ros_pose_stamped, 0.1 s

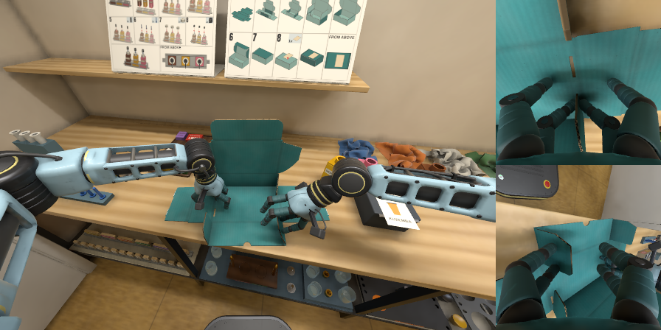R 364 -77 72, 0 61 -79, 0 79 61, 59, tips 19 -38 131, 19 37 131, -19 37 131, -19 -38 131. L 468 113 19, 12 -2 -99, 14 99 0, 77, tips 19 49 131, 19 -44 131, -19 -7 130, -19 8 130. Base. Head 0 43. Camera 132 -2 497, 73 0 -68, 0 -100 0
right_pose: {position: {x: 0.3640, y: -0.0771, z: 0.0722}, orientation: {x: 0.001, y: -0.946, z: -0.324, w: 0.002}}
right_gripper: {position: 0.0585}
right_thumb: {thumb_x: 0.0186, thumb_y: -0.0378, thumb_z: 0.1310}
right_index: {index_x: 0.0186, index_y: 0.0369, index_z: 0.1311}
right_middle: {middle_x: -0.0186, middle_y: 0.0369, middle_z: 0.1310}
right_ring: {ring_x: -0.0186, ring_y: -0.0380, ring_z: 0.1311}
left_pose: {position: {x: 0.4678, y: 0.1127, z: 0.0189}, orientation: {x: 0.072, y: 0.996, z: -0.005, w: 0.058}}
left_gripper: {position: 0.0765}
left_thumb: {thumb_x: 0.0186, thumb_y: 0.0487, thumb_z: 0.1310}
left_index: {index_x: 0.0186, index_y: -0.0440, index_z: 0.1308}
left_middle: {middle_x: -0.0186, middle_y: -0.0070, middle_z: 0.1300}
left_ring: {ring_x: -0.0186, ring_y: 0.0076, ring_z: 0.1300}
base: {forward: 0.0000, left: 0.0000, turn_left: 0.000}
head: {pan: -0.002, tilt: 0.750}

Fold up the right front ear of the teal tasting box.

right_pose: {position: {x: 0.3648, y: -0.0527, z: 0.0578}, orientation: {x: 0.001, y: -0.945, z: -0.326, w: 0.002}}
right_gripper: {position: 0.0571}
right_thumb: {thumb_x: 0.0186, thumb_y: -0.0367, thumb_z: 0.1312}
right_index: {index_x: 0.0186, index_y: 0.0366, index_z: 0.1314}
right_middle: {middle_x: -0.0186, middle_y: 0.0367, middle_z: 0.1314}
right_ring: {ring_x: -0.0186, ring_y: -0.0365, ring_z: 0.1312}
left_pose: {position: {x: 0.4678, y: 0.1138, z: 0.0047}, orientation: {x: 0.072, y: 0.996, z: -0.003, w: 0.060}}
left_gripper: {position: 0.0774}
left_thumb: {thumb_x: 0.0188, thumb_y: 0.0487, thumb_z: 0.1323}
left_index: {index_x: 0.0186, index_y: -0.0449, index_z: 0.1318}
left_middle: {middle_x: -0.0186, middle_y: 0.0011, middle_z: 0.1267}
left_ring: {ring_x: -0.0186, ring_y: -0.0019, ring_z: 0.1260}
